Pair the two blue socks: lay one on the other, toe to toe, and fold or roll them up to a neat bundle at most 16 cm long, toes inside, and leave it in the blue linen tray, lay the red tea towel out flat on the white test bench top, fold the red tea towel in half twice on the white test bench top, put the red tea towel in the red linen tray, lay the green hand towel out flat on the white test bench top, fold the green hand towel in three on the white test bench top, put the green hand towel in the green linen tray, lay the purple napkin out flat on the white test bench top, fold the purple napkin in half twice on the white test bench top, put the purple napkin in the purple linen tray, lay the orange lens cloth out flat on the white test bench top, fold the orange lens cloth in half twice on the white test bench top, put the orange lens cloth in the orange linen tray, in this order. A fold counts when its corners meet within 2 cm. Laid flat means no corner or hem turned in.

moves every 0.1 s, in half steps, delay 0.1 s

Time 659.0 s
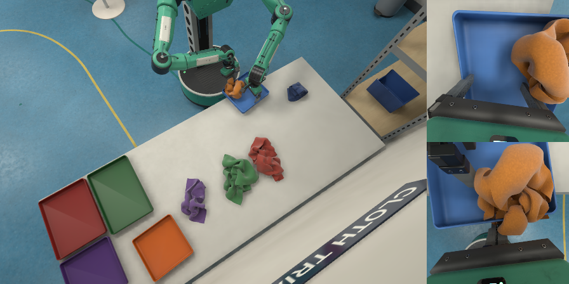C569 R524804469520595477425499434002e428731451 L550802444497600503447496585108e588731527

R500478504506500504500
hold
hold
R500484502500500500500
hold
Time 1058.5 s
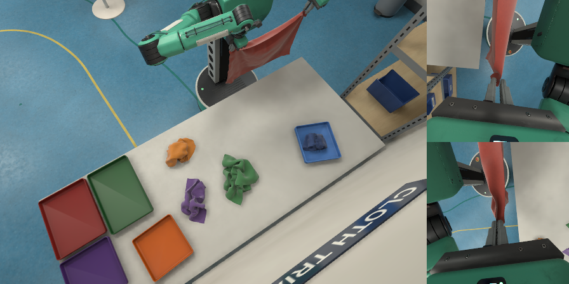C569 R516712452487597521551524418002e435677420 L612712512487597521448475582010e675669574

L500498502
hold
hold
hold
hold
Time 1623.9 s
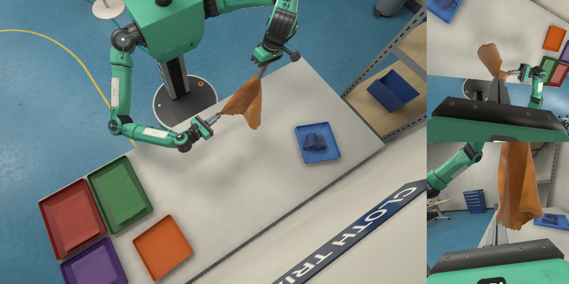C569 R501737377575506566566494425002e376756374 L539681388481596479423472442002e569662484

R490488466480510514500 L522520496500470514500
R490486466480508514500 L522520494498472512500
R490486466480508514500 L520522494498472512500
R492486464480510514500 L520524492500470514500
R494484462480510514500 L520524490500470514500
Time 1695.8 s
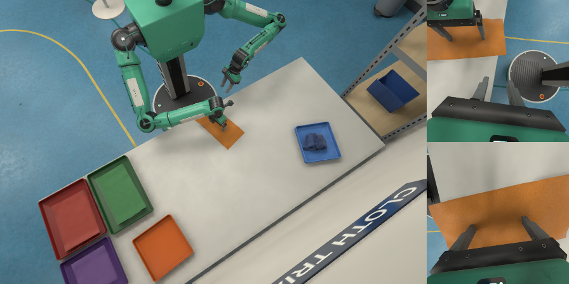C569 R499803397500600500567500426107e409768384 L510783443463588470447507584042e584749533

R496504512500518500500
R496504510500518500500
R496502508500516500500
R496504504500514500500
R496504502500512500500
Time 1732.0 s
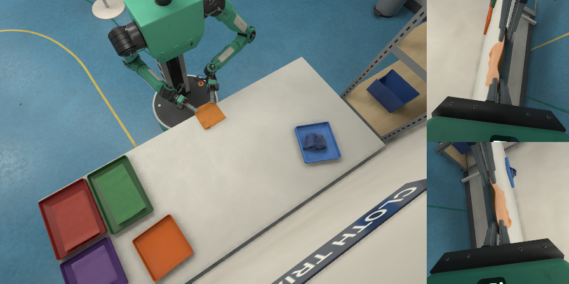C569 R470802416585525453515404476008e360793509 L492802430505524403485596523009e548788554

R498498500 L500498500
hold
hold
hold
L498500502502500500490
hold
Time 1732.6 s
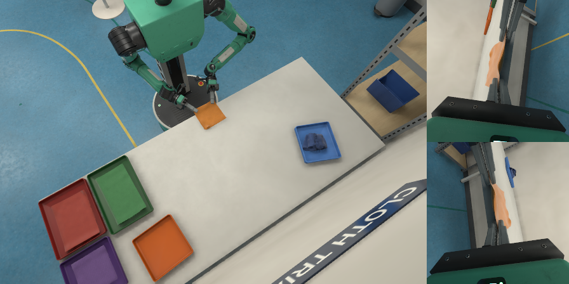C569 R470802416585524453514404477004e359793509 L492802430505524403485596523003e548788554

hold
L500498500
R498498500
hold
R498496500 L498496502
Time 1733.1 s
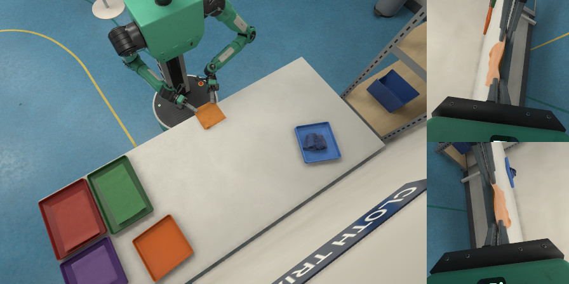C569 R470802416585524453515404476004e360793509 L492802430505524403485596523003e548788554

hold
hold
hold
R500490498504496502500 L502488498504500502500
R502480494510494504500 L506474494510500506500
R506470488518492508500 L510464486518500510500
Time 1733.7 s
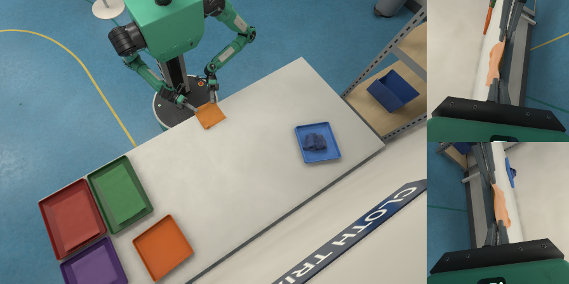C569 R470800416585526455516405475004e362794509 L492800429505526404484595525003e550787552

R510462482522490510500 L514458480522500514500
R512460478524490510500 L514456476524500514500
R512460476526492510500 L514458474524500514500
R514458474524496512500e580536432 L516456472522498514500
R516454470524498514500e582534418 L518454472522498514500
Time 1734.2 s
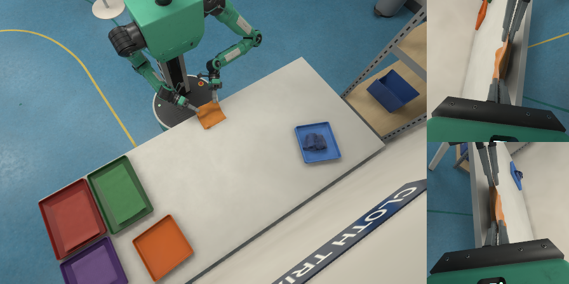C569 R473791410585542469526414457004e381803498 L496790423500546411473586544003e559784536

R518454470522498514500e564534392 L518456470522500514500
R518454468522500514500e554528376 L520456468522500514500
R518456466522500514500e546520364 L520458468522500514500
R518456466522500514500e550508364 L520456468522500512500
R518460466518500514500e540500364 L520458466518500510500
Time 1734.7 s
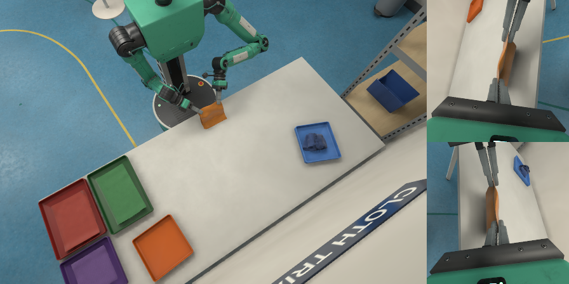C569 R479780403580556478536427442004e394809473 L501779416494561421463572558003e565778521

R520462462514500512500e524492362 L522462462516500510500
R522462460512502512500e512482360 L526464460514500508500
R524464458512502510500e508472364 L526464458512500508500
R524464456510502510500e506464370 L526464460512500508500
R524464458510502510500e506456376 L526466460512498508500
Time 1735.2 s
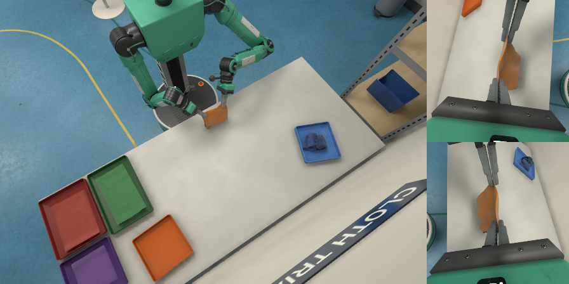C569 R485770392572567486543440432004e400805438 L508770405488571430458560568003e570769506

R524466458510502510500e504450382 L526466458512498508500
R524468456510502510500e502444390 L526468458512500506500
R526470456510500510500e498440398 L526470458510500506500
R528472454508500508500e494436406 L528472456508500506500
R528476452506500504500e490438414 L530476454506500504500
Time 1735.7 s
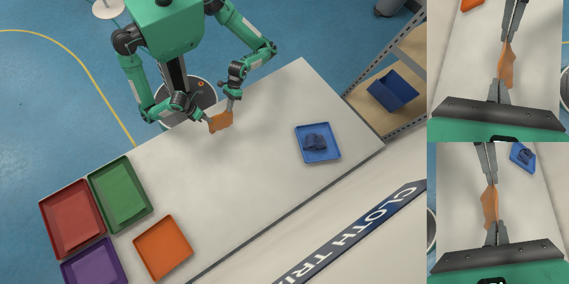C569 R492762380565575491547451426004e402792407 L515761393483577439454549574003e571762495

R530480450504500502500e490440426 L530480452
R530482448502500502500e504450448 L530482452502498500500
R530484450502500502500e520460466 L532482450502498500500
R532486450502500502500e528468476 L532484450502500502500
R532488448502502502500 L534486450502500502500
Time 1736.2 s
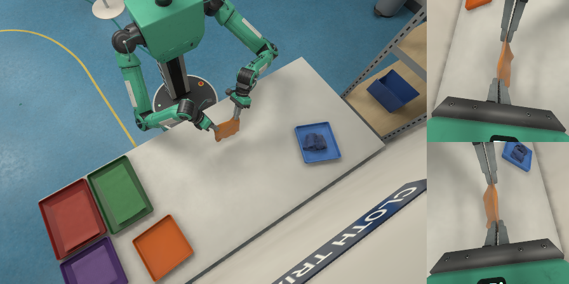C569 R501756365562578494548456424004e404776389 L524756379481579442453544576003e570755484

R532486448502502502500 L534484450
R532486450502500502500 L532484452502498500500
R532484450500500502500 L532482452502498500500
R530486450500500502500 L530484454502500500500
R524488458500500502500 L524488462502500500500
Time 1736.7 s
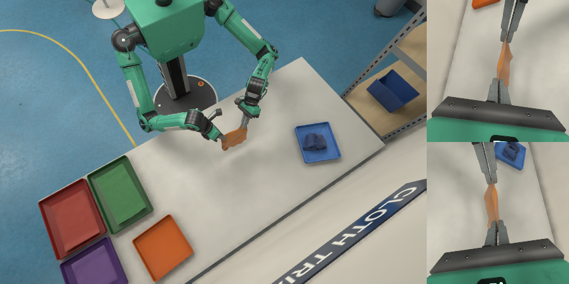C569 R510752351560580494548458423004e412766384 L533752365480580444452542577003e567749475

R518492470 L518490472
R508496486500500500500 L510494488
L504496498
R498500500
hold
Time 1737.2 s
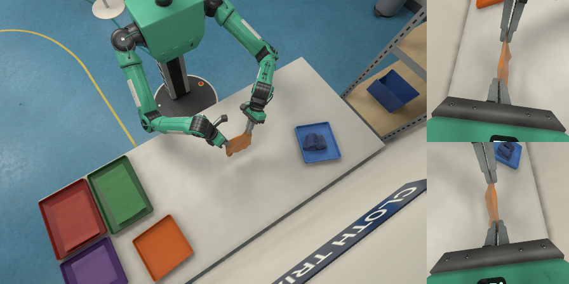C569 R513751346559581495549459423004e415763382 L536751360480580444452541577003e566747472

hold
hold
hold
hold
hold
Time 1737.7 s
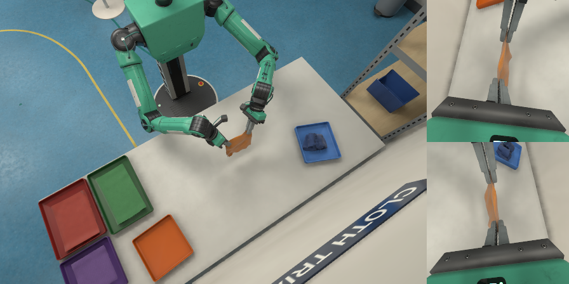C569 R514751346559580495549459423004e415763382 L536751360480580444452541577003e566747472

hold
hold
hold
hold
hold
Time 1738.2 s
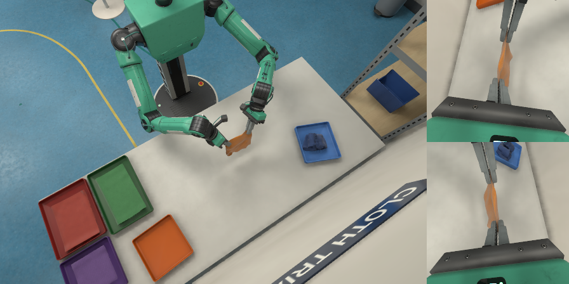C569 R514751346559580495549459423004e415763382 L536751360480580444452541577003e566747472

hold
hold
hold
hold
hold
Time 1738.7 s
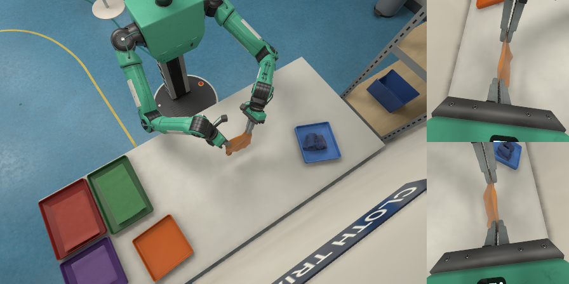C569 R514751346559580495549459423004e415763382 L536751360480580444452541577003e566747472

hold
hold
hold
B500499500
B502495500
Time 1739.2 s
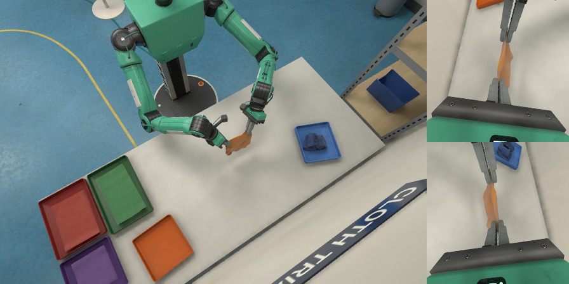C569 R514751346559581495549459423004e415763382 L536751360480580444452541577003e566747472

B504488500
R496500498 B506481500
L494500498502500500500 B509474500
B511467500
B513460501
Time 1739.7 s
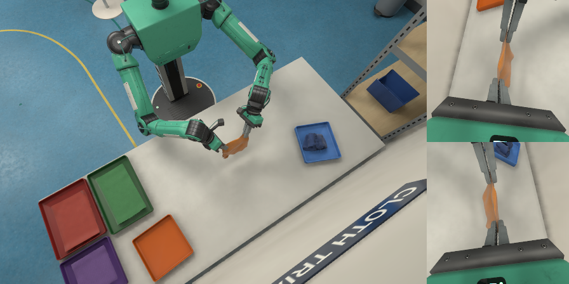C569 R509751340559581495549459423004e410763376 L531751354479580444452541577003e561747465

B515455501
B517450500
B518445500
B520440500
B521437500
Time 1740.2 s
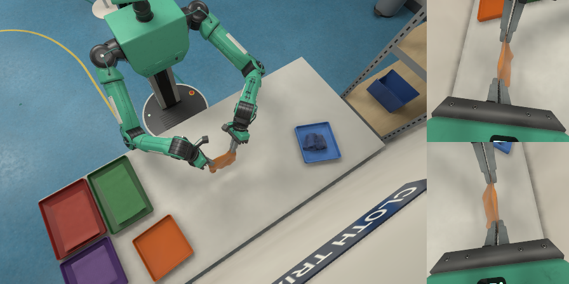C569 R490751317559581495549459423004e389763351 L512751331479581444452541577003e540747440

B522434500
B522432500
B523431500
B523431500
B523431500
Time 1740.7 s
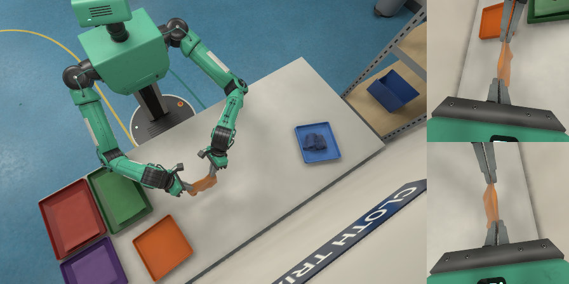C569 R466751288559580495549459423004e364763321 L488751302479581445452541577003e515747411

B523432501
B523434501
B521436500
B520439500
B519444500
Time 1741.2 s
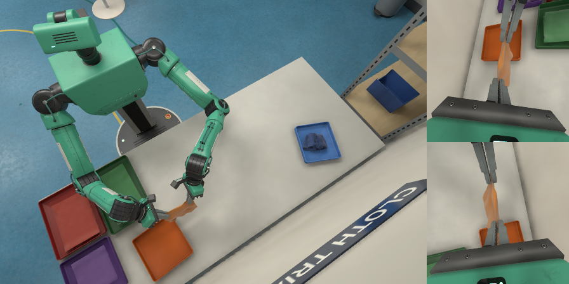C569 R444751262559580495549459423004e345763298 L466751275479581445452541577003e496747388

B517449500
B515453500
B514459500
B512465500
B509472500
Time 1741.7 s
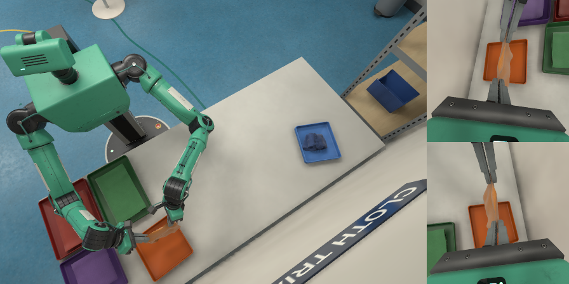C569 R426751240559580495549459423004e327763276 L448751254480581445452541577003e479747366

B507479500
B505486500
B502493500
hold
hold
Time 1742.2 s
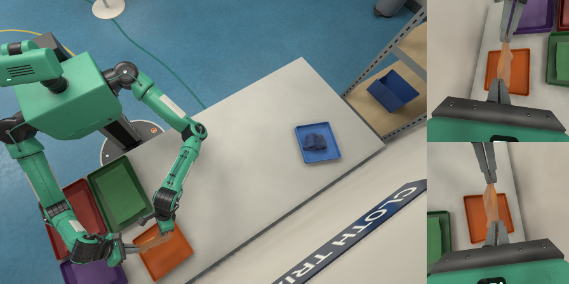C569 R419751231559580495549459423004e321763268 L441751245480581445452541577003e472747358

hold
L500498502
hold
hold
hold
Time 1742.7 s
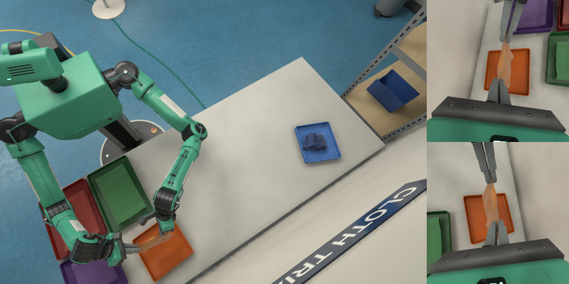C569 R420751232559580495549459423004e321763268 L442751246479581445452541577003e472747358

R498498502 L498498502
hold
hold
hold
Re496494494
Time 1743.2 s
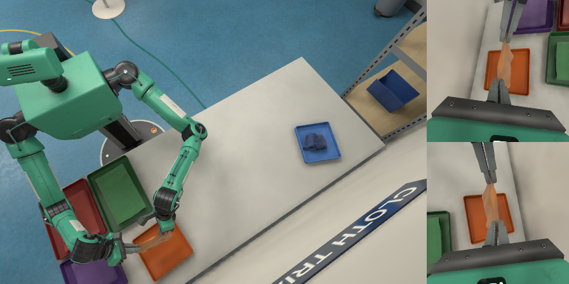C569 R420751232559581495549459423004e321763268 L442751246479581445451541577003e472747358

Re474476476
Re454458460
R498496502e448446456
Re450442458
Re454438460
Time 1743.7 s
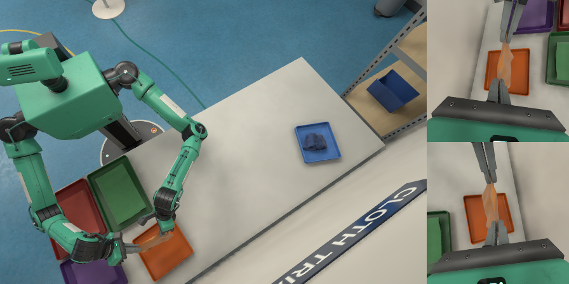C569 R420751232559581495549459423004e310752259 L442751246480581445451541577003e472747358

Re460436464
Re464432470
Re468428474
Re472426476
Re478428480
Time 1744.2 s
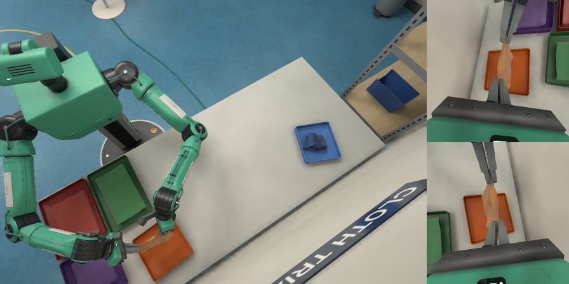C569 R420751232559581495549459423004e299734251 L442751246480581445452541577003e472747358

Re486448486
hold
hold
hold
R498498502
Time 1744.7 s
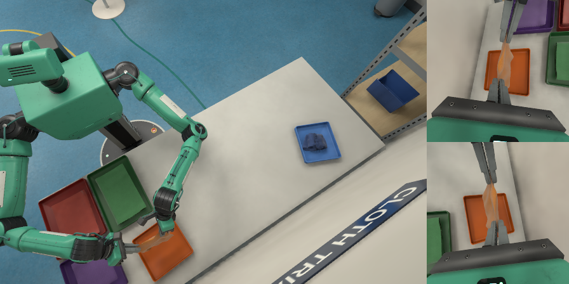C569 R420751232559580495549459423004e297727249 L442751246480581445452541577003e472747358

hold
R500498500 L500498502
R506500492 L506500494
R512502482498498498500 L514502482498498500500
R520504468 L522504470496496498500
R526504458496498498500 L526504460496496496500
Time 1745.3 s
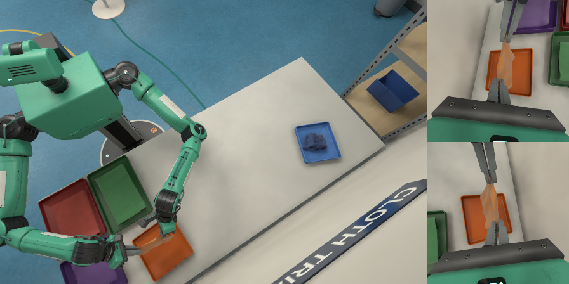C569 R422752228560580495550458424004e300728249 L444751242480580443451542576003e471747356

R528504452496496498500 L528506454496496496500
R528504452496496498500 L530506454496496498500
R530504452496498498500 L530506454496494498500
R530504452494498498500 L530506454496494496500
R530506454494498496500 L530508456496496496500
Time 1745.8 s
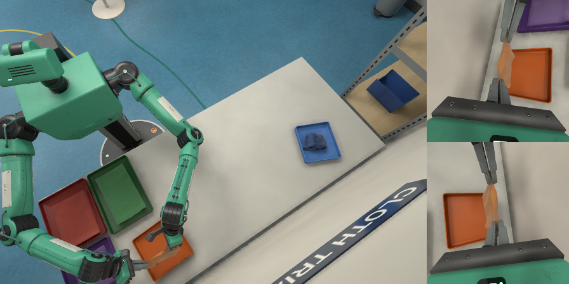C569 R431754214561579495551455427004e311727251 L452754229485579440449545573003e466743349

R530508454496498496500 L528510458494496496500
R530514456496498498500 L528518458
R530520458494500498500 L530522460496500496500
R530524460494500496500 L530522462494500496500
R528526462494500496500 L528522462494498496500
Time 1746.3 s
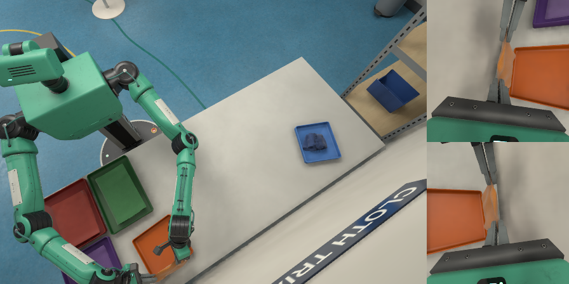C569 R439759202564577493551451430004e324727254 L460759217488577437450550571003e461740342

R522532470 L520532470
R514540480496502498500 L514540482496500498500
R508540492496502498500 L506538492496500498500
R502530498 L504530498
R500514502498500498500 L500516502498500498500
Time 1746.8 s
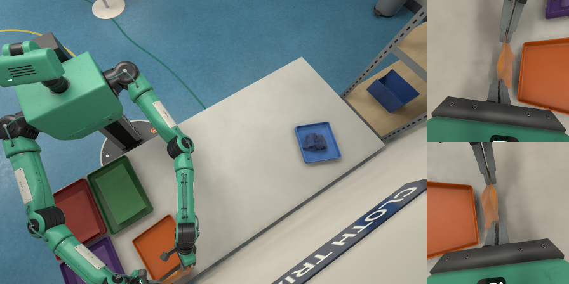C569 R443768196565575490550448431004e332729258 L464768211489575435450553569003e457741339

R498504502
hold
hold
R498496504
hold
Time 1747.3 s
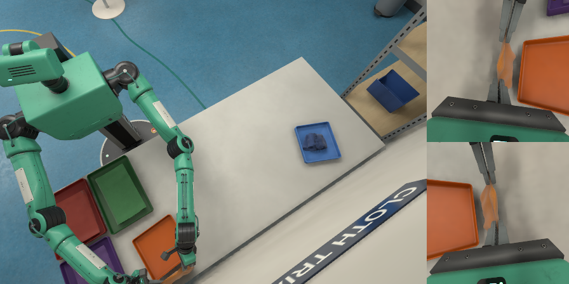C569 R443770196566575490549447431004e332730258 L464770211490575434451554569003e456742340

R498494504
R498494506 L498494504
hold
hold
hold
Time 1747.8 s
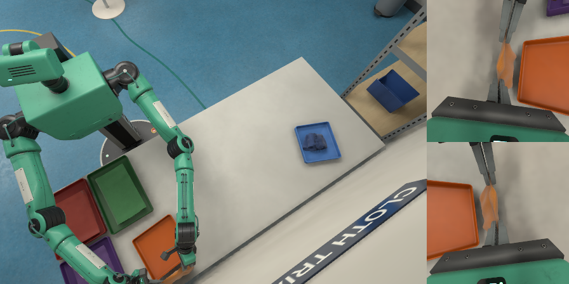C569 R443769197566575490550447431004e332730258 L464769212490575434451553569003e457742340

hold
R498496504
hold
hold
hold
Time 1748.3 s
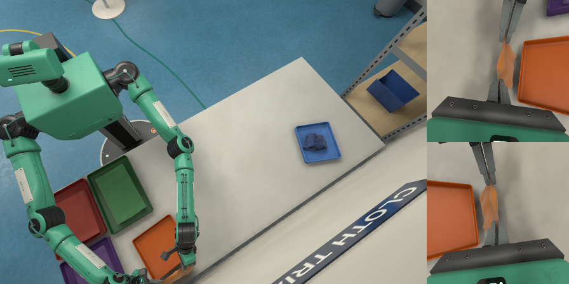C569 R443769197566575490550447431004e332730258 L464769212490575434451553569003e457742340

hold
hold
hold
hold
hold
R492500510 L494500510
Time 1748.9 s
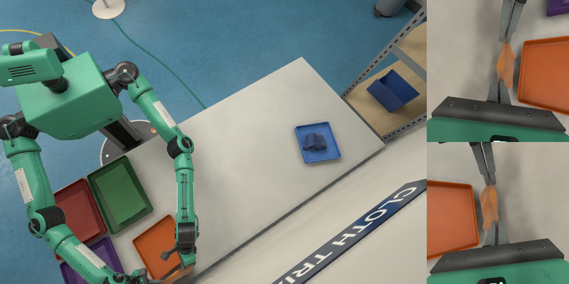C569 R443769197566575490550447431004e332730258 L464769212490575434451553569003e457742340

R486504518 L488502518
R478508526 L482506526
R474508532 L476508532
R472512534 L476512534e514520526
R474514532 L476514534
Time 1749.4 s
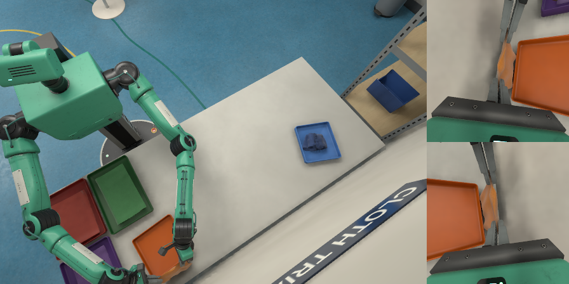C569 R440771201566575489549447431004e323734256 L461771216490575434451554568003e459747344

R476518532 L478518532
R478522530 L478522530
R478522530498500500500 L480522530500500500500
R478522530 L480520530498500498500
R476520530 L478522532
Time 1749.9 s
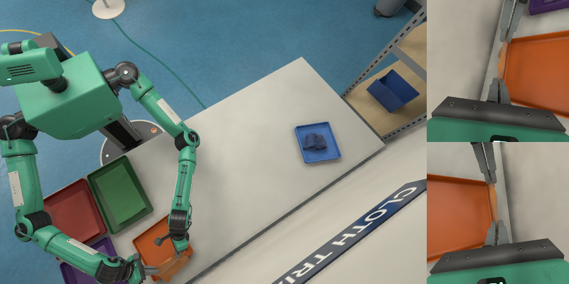C569 R434777209566574489549446432004e312738254 L455776224490574434451554568003e463753352

R476524530 L480522532
R478522530498500498500 L480522530498500500500
R478522530 L482522528
R478522530498500498500 L480522530498500498500
R480520526 L480522528498500498500
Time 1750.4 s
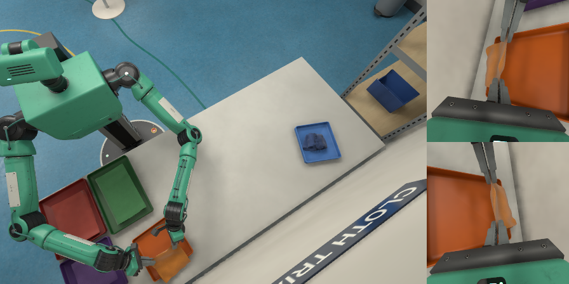C569 R428783217567574488549445432004e303743254 L450783232490573433451556567003e464760360

R488512518 L490512518
L496504508
R498500502
L500498502
hold
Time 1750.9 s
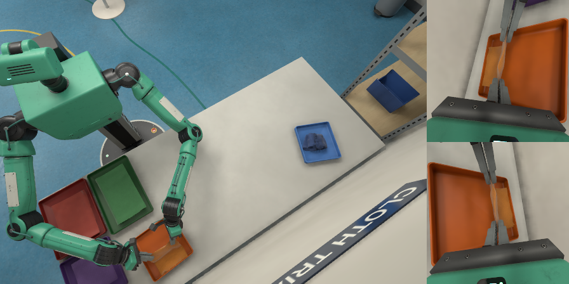C569 R425786220567573487548444433004e299745255 L447786235491573432452557567003e465764363

R496498504498500500500 L498498504
R490506512 L492508514
R484518522498500498500 L486520526498500498500
R480522528 L482524532
R478518530498500498500 L480522532
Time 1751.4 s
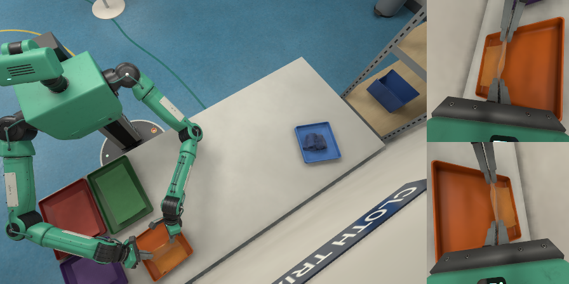C569 R423789223568572487548443433004e295748255 L445789238491572431452557566003e465767367

R478518532 L478520532498500498500
R478518532498500500500 L478518534
R476516532 L478518534
R478516532 L480516532
R482512526 L482512528
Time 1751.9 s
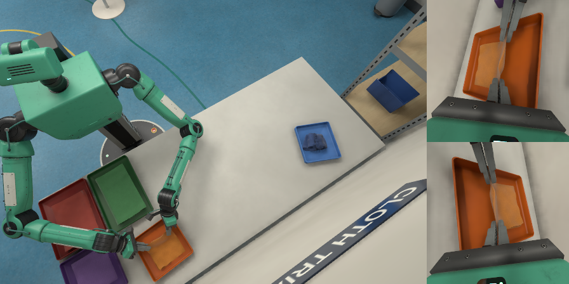C569 R418794231568572486547442434004e288752257 L439794247492571430453559566003e465772375

R484508518 L486506520
R490502510 L494502512
hold
R500498502
R500498502498500500500
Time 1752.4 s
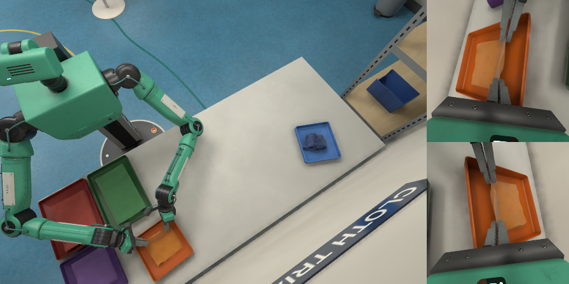C569 R415796235568572486547442434004e286753258 L437796250492571431453559566003e465773377

L500498502
R498498502500500500500 L500498502
hold
hold
R498496500500500500514 L500496504500500500514
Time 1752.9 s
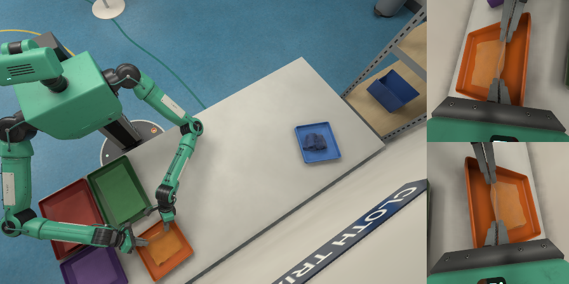C569 R415796235569571486547441434004e286753258 L437796250492572431453559566003e465773377

R496496502500500502519 L500494504500500500520
R494494504498502504500 L500492506498500504500
R494490504498502508504e508486492 L500490508498502508504
R490484506502502508500e504480490 L502486514502502508500
R484478508506500508500 L502480518506500506500
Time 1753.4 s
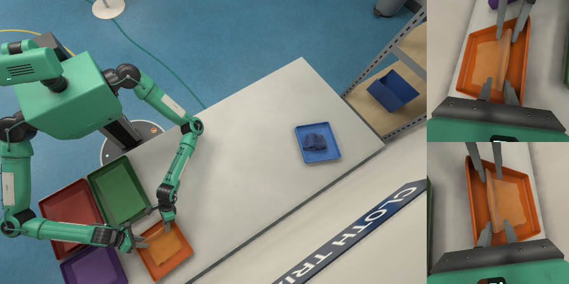C569 R414795235566574485549443434027e286750256 L437795251489571430451557566027e466773378

R478472508510500506500 L500472522510500506500
R478462508512500506503 L500464522512500508503
R486454506514500508500 L502452514514500508500
R496450504514500510500 L502448506514500510500
R496458498514500510500 L502460506514502508500
